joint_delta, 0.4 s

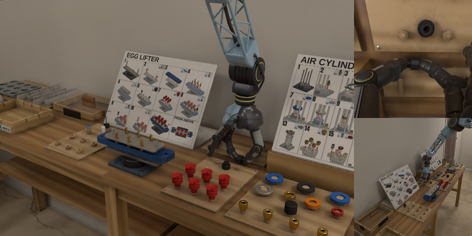R joints 31 93 20 57 -34 35 -88, 787 -281 810, 0 1 -100, 9 100 1, 17, tips 0 -22 175, 30 95 176, 0 18 177, -30 111 168. Torso joints 867. Base. Camera -279 -722 1381, 79 50 -36, 53 -85 -1

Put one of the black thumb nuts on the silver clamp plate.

R496477497523495501498485t500504499i500500500m500494498r500498501 B500500500
